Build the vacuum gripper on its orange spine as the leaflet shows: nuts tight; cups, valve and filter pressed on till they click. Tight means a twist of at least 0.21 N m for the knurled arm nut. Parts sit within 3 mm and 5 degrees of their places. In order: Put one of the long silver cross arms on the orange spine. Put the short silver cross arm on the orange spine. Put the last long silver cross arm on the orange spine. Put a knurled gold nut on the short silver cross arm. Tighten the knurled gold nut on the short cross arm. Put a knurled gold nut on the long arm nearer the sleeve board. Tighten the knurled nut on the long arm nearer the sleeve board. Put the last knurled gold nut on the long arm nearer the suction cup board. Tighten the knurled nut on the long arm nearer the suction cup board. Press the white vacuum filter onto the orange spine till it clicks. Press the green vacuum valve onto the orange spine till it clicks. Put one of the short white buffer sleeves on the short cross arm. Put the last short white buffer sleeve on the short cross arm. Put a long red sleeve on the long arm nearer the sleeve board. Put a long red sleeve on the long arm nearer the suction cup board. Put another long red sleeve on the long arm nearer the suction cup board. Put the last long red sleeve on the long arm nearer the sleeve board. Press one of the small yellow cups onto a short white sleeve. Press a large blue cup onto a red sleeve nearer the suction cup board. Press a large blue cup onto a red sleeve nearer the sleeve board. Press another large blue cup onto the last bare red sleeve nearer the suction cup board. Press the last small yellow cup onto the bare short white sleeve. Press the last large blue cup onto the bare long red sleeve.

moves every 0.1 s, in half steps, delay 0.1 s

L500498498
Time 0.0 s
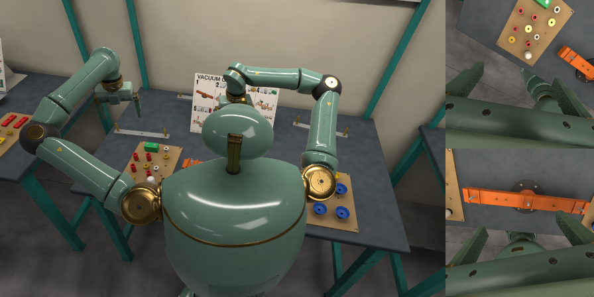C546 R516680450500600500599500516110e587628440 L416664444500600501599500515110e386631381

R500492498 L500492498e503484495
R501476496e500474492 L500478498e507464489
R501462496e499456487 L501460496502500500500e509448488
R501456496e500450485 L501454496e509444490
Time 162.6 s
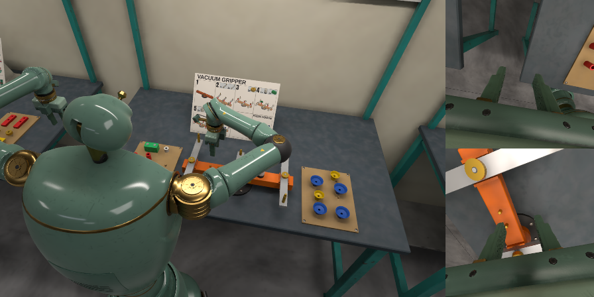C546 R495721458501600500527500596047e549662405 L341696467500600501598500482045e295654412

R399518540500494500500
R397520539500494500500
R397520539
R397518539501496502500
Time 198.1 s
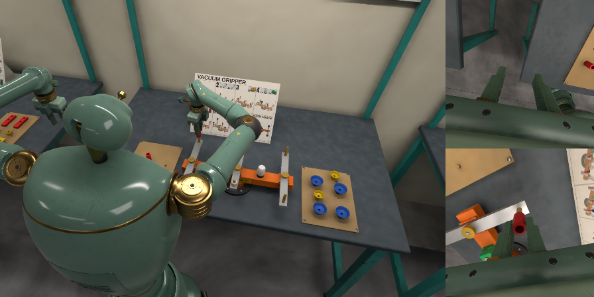C546 R479718481500600500535500594021e526660426 L341696467500600501598500482045e295654412

hold
R499498498
R500500498
R500514498
R500528500
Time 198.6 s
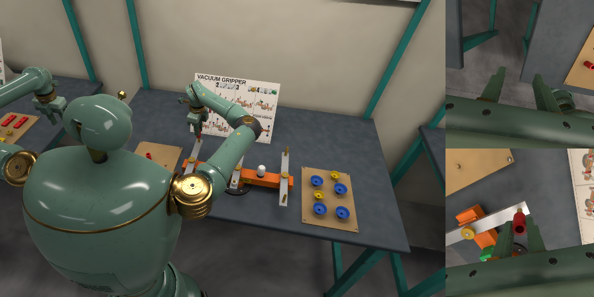C546 R479718481500600500535500594021e526660426 L341696467500600501598500482045e295654412

R500534500
R500534498
R500524498500500500500
R500514498
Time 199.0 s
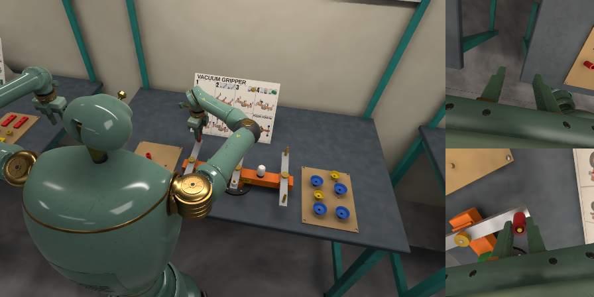C546 R479725481500600500535500594021e526664426 L341696467500600501598500482045e295654412

hold
hold
R500502500500500500516
hold
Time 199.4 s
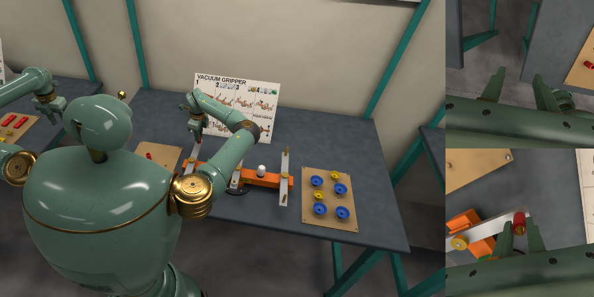C546 R479727481500600500535500594021e526665426 L341696467500600501598500482045e295654412

hold
hold
hold
hold
R498470500
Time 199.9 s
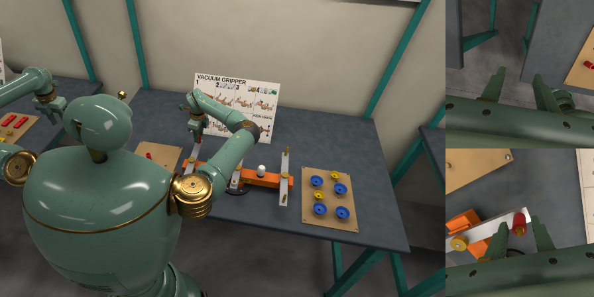C546 R479727481500600500535500594037e526666426 L341696467500600501598500482045e295654412

R494442499
R479438495500498500500
R459452490500496500500
R435484487500494500500
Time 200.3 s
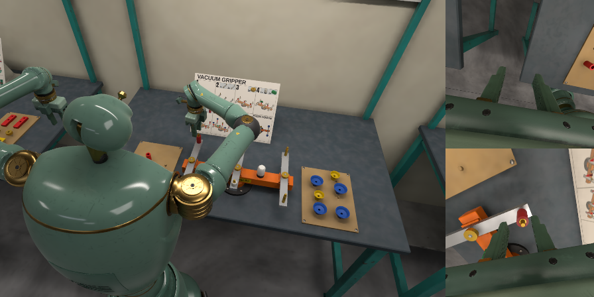C546 R476717481500600500534500594037e525660427 L341696467500600501598500482045e295654412

R417516485498494500500
R409534483498492500500
R408540480500492500500
R408542480501492502500
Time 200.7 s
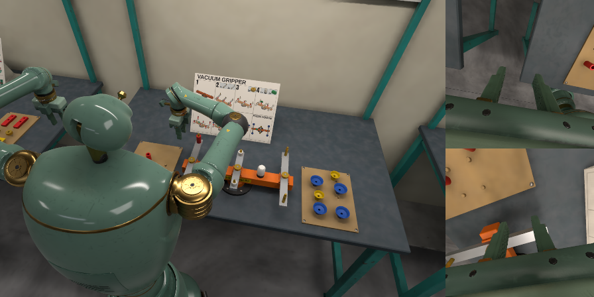C546 R458720478501600499529500596037e516661431 L341696467500600501598500482045e295654412

R408542480501492502500
R406542480500492500500
R407542482500492500500
R409542483501492502500
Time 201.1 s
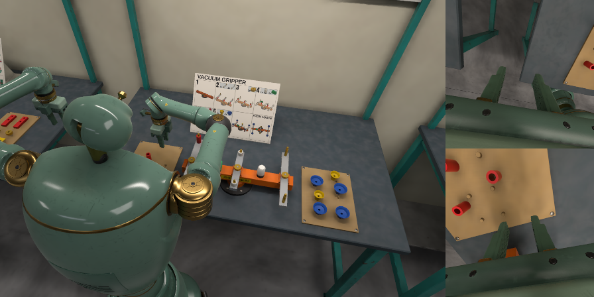C546 R438730473501600499523500597037e502668436 L341696467500600501598500482045e295654412

R418538483501492502500
R439526486
R459518491500496500500
R478508496
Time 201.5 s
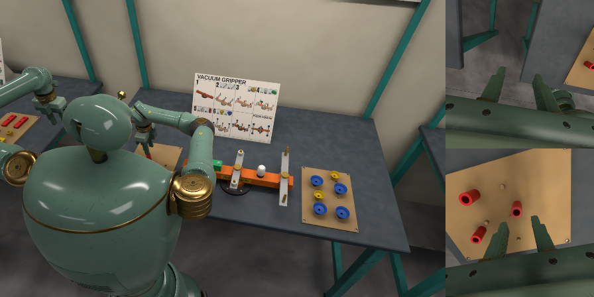C546 R422737470500600500519500598037e487673437 L341696467500600501598500482045e295654412

R494502499
hold
hold
hold
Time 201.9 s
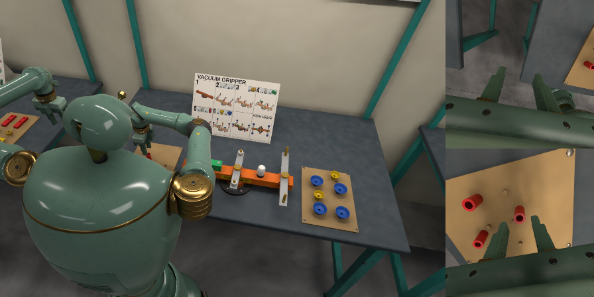C546 R421738470500600500518500598037e484674437 L341696467500600501598500482045e295654412

hold
R500524498
R500546498
R500546498
R500532500
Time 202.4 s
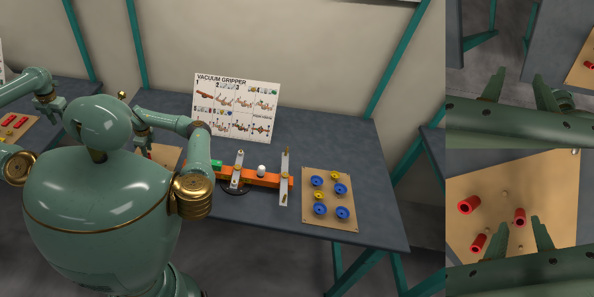C546 R421743470500600499518500598037e484677436 L341696467500600501598500482045e295654412

R500516498
hold
hold
hold
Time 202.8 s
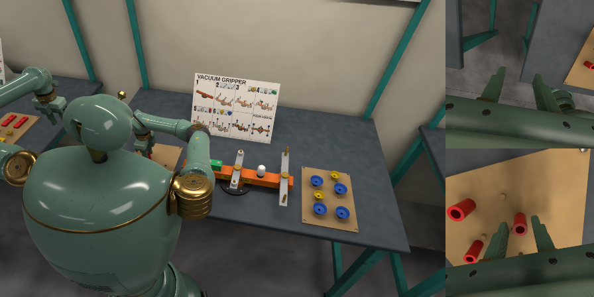C546 R420747470500600500518500598037e483680436 L341696467500600501598500482045e295654412

R500500500500500500474
hold
hold
hold
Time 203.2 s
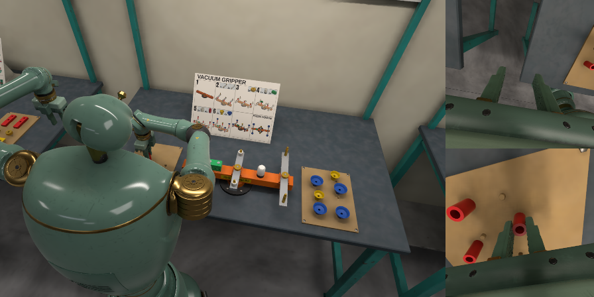C546 R420747470500600500518500598020e483680436 L341696467500600501598500482045e295654412

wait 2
R507468498
R519438499
R546426497500502500500
R571430496
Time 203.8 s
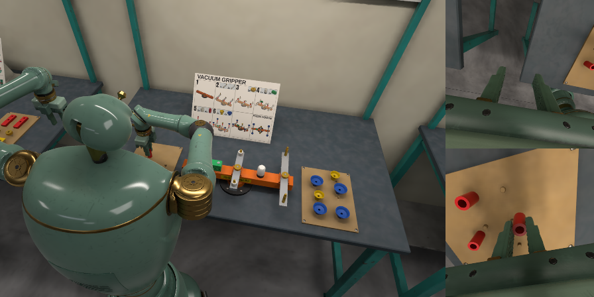C546 R423739470500600500518500598020e486676437 L341696467500600501598500482045e295654412

R590442496500504500500
R600456495498504500500
R607468494498504500500
R609476495
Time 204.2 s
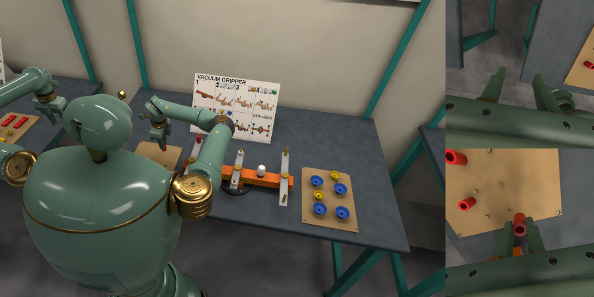C546 R443728469499600500520500598020e505668435 L341696467500600501598500482045e295654412

R611480494498504500500
R613480494
R611480494500504500500
R609482493500504498500
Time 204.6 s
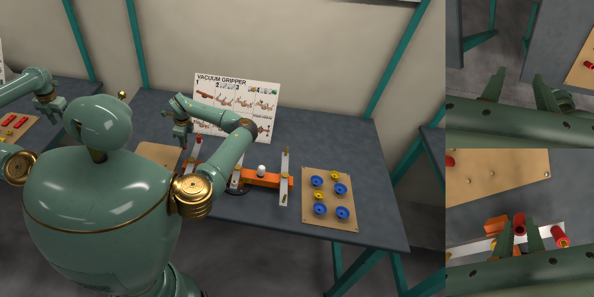C546 R467723468499600500522500597020e524664427 L341696467500600501598500482045e295654412

R611480495499504498500
R609480495498504500500
R609482495500504500500
R607482494500504498500
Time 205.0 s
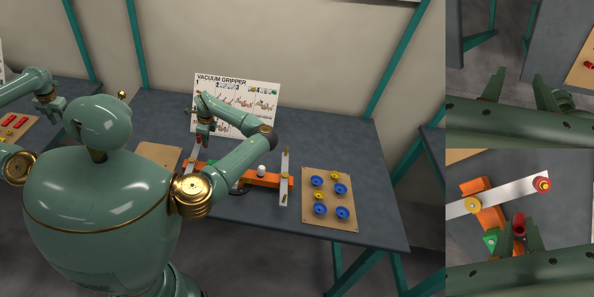C546 R490719467499600500526500597020e539661416 L341696467500600501598500482045e295654412

R607482494
R609480495499504498500
R609480495
R607482494500504500500
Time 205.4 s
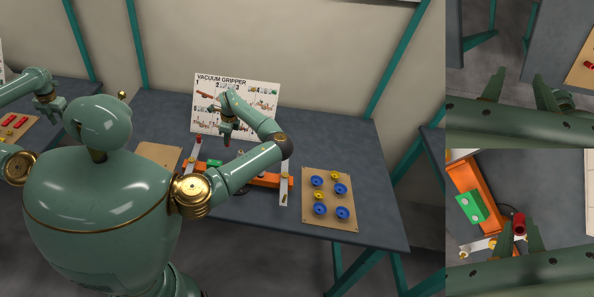C546 R514715466500600500528500596020e549658404 L341696467500600501598500482045e295654412

R609482495500504500500
R607482494500504498500
R609480495500504498500
R607482494
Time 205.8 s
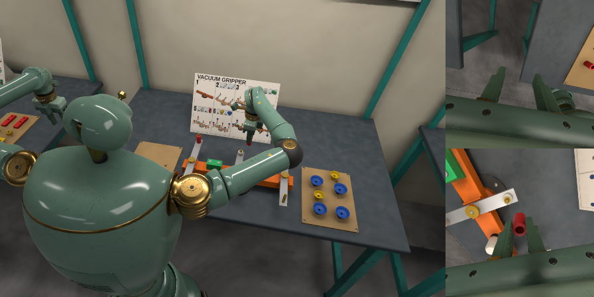C546 R538711465500600500531500595020e555657395 L341696467500600501598500482045e295654412

R607482494500504498500
R606484496500504498500
R604488496500504498500
R596492496
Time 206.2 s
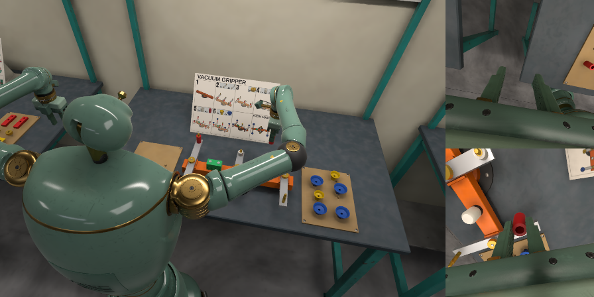C546 R561708464499600500533500594020e556655392 L341696467500600501598500482045e295654412

R575500497500502498500
R548508498
R521508499
hold
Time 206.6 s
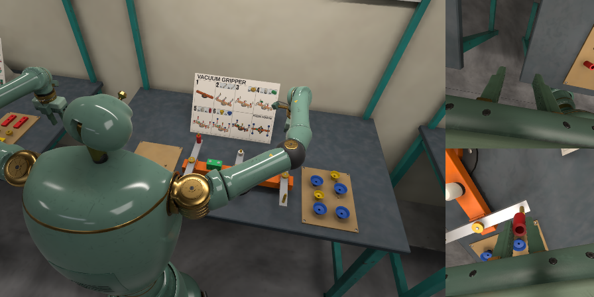C546 R575708463500600500534500594020e555655393 L341696467500600501598500482045e295654412

hold
hold
R500500500
R504506501
R508518500
